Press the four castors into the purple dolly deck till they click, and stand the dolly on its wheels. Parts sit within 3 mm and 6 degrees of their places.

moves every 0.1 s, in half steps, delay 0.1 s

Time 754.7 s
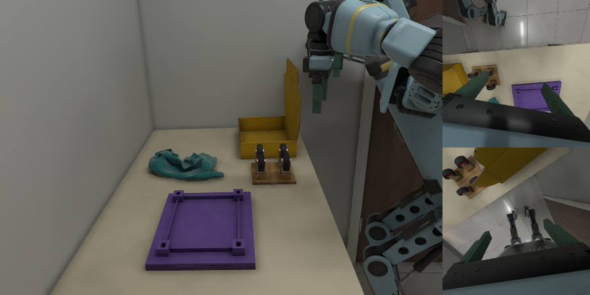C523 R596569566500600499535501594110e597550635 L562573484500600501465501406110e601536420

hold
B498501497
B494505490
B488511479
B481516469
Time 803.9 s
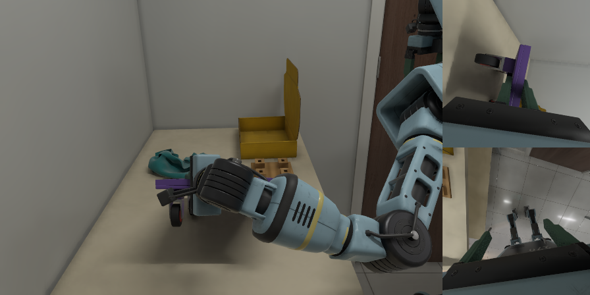C523 R646569524499600500591501541110e696550571 L479598429463540584502410544020e571607386

L500564493534500498500
L502566491532500497500
L502564491531500498500e503546540
L502556491527500497500e497536538
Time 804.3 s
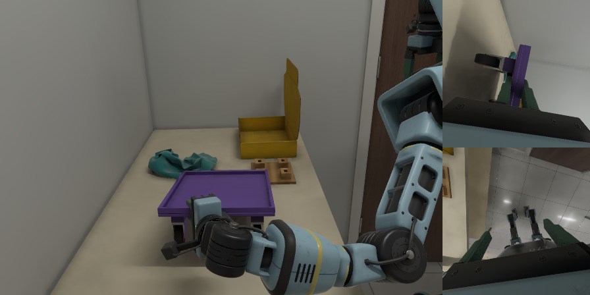C523 R646569524499600500591501541110e696550571 L479612427463516591501402518020e574620392

L500544493521500498500
L502532494516500499500
L502514497
hold
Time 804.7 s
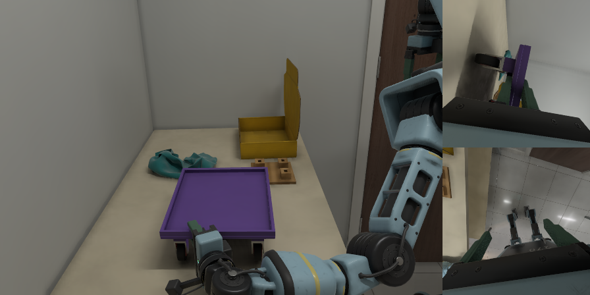C523 R646569524499600500591501541110e696550572 L479623426463501593500400501020e573625399

hold
hold
L501502498502500501526
hold
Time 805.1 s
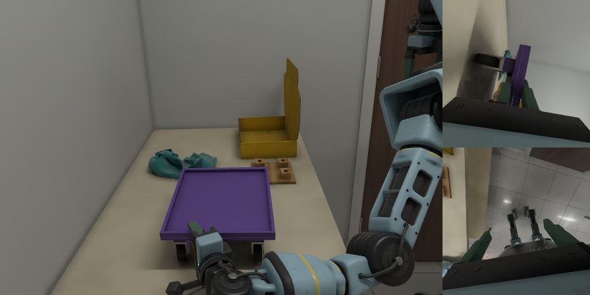C523 R646569524499600500591501541110e696550572 L479623426463501593500400501020e573625399

hold
L500502500
hold
hold
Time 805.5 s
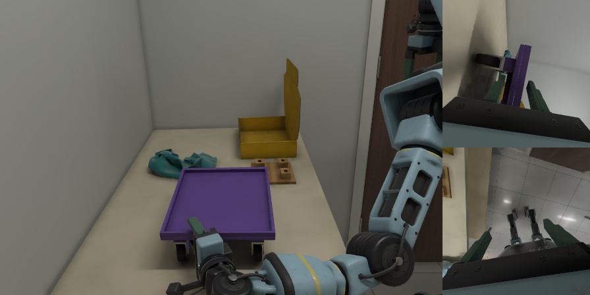C523 R646569524499600500591501541110e696550572 L479623425463500593500400500046e573626399

L506500485
L517500458
L524490438
L526470435
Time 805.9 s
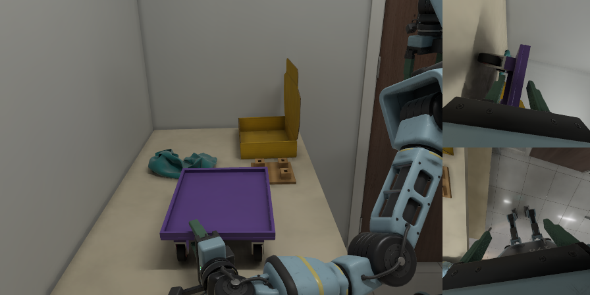C523 R646569524499600500591501541110e696550572 L481623421463500593500400500046e574625398

L521444448
L514424468
L506420485e500478483
L502434494e496484489
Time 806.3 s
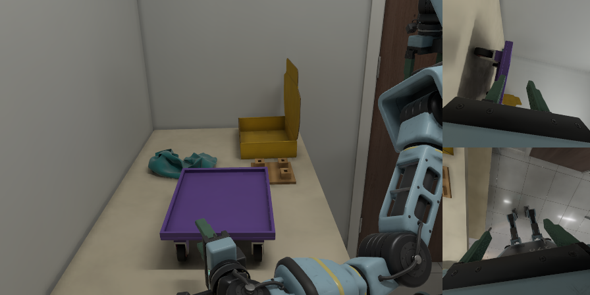C523 R646569524499600500591501541110e696550572 L485612410463500593500400500046e576619391

L500458497e496488492
L498484499501500498500e498494496
L500496500e499498502
L500500500500500500500e499500502
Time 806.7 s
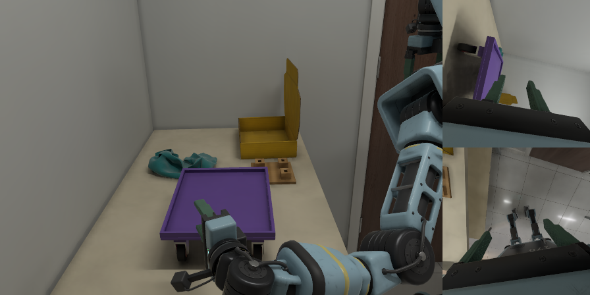C523 R646569524499600500591501541110e696550572 L486602409463500593500400500046e576616389

hold
hold
hold
hold
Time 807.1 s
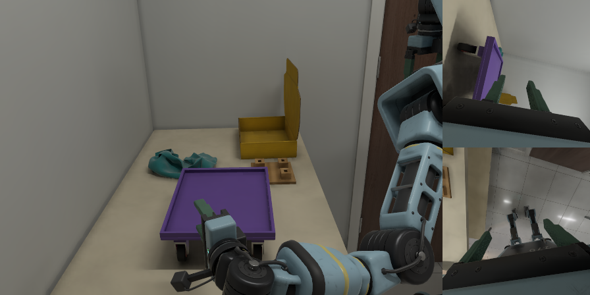C523 R646569524499600500591501541110e696550572 L486602409463500593500400500046e576616389

hold
hold
hold
hold
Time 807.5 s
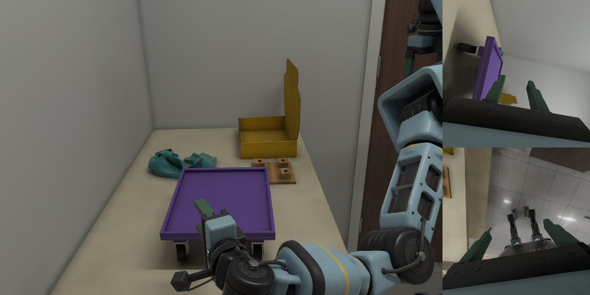C523 R646569524499600500591501541110e696550572 L486602409463500593500400500046e575616389

hold
hold
hold
hold
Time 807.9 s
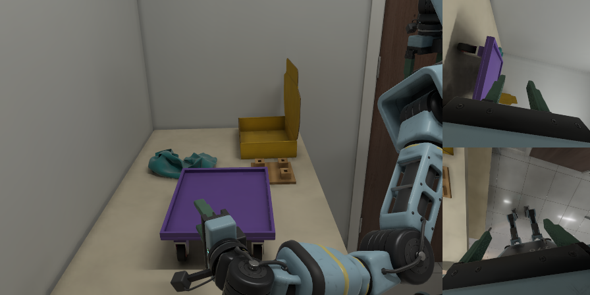C523 R646569524499600500591501541110e696550572 L486602409463500593500400500046e575616389

done
